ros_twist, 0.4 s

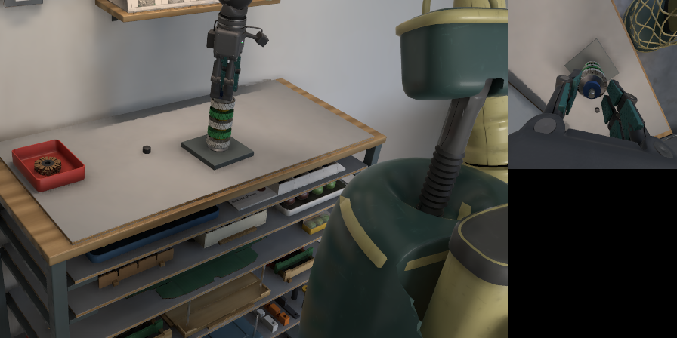R 670 64 184, 0 0 -100, -79 62 0, 47. Camera -475 659 756, 73 -45 -52, -46 -88 12

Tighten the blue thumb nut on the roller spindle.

twist: {linear: {x: 0.001, y: 0.000, z: 0.000}, angular: {x: -0.01, y: 0.00, z: 0.78}}
gripper: {position: 0.047}
